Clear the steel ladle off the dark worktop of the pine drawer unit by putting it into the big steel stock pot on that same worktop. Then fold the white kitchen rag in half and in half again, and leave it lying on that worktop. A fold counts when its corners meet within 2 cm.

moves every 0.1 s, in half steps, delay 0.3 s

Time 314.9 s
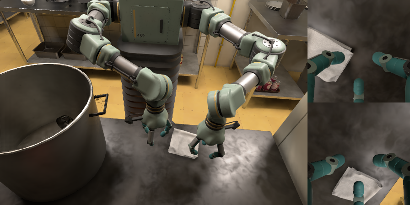C544 R510645356500600500524500597050t500467647i528517646m471516646e452564392 L556648343500600500571500430049t500532646i528483647m471484646e603577395

R497496502500502500500e537462508
Re539464509
Re540466511
R498498504e544468513
Re545470514
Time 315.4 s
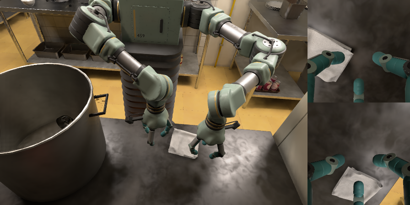C544 R510645356500600500525500597050t500467647i528517646m471516646e457557394 L556648344500600500571500430049t500532646i528483647m471484646e603577395

Re544478513
hold
hold
hold
hold
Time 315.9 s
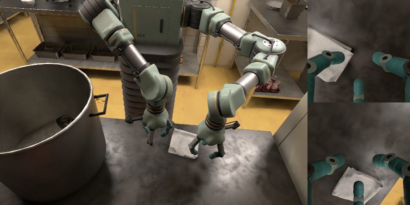C544 R510645356500600500525500597050t500467647i528517646m471516646e466548397 L556648343500600500571500430049t500532646i528483647m471484646e603577395

R500504507499510496500
R504512512499520491500e476520490
R504520516499526486500e461526486
R504522516498530484500e455530486
R504522516497532482500e458530486
R508522519497532482500e461532486
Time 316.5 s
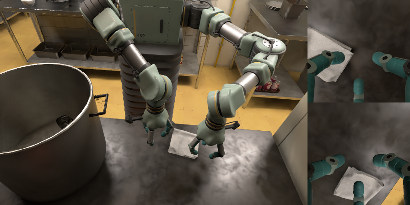C544 R510646357502600500530500595050t500467647i528517646m471516646e466548397 L556648343500600500571500430049t500532646i528483647m471484646e603577395

R508522519497532482500e460530489
R508522519498532484500e463534490
R506524518498532484500e466536490
R506522518498532484500e464536491
R506522518497532482500e465534493
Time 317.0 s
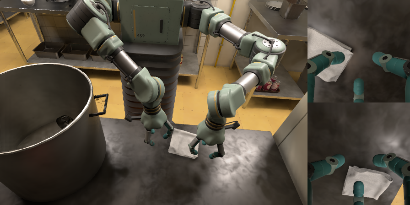C544 R513652360514599496552496586050t500467647i528517646m471516646e456552395 L556648343500600500571500430049t500532646i528483647m471484646e603577395

R507522517497532482500e468538493
R507522517498530484500
R507520517498528484500e482530496
R504518516498524487500e485530496
R502514513499520488500e483526497
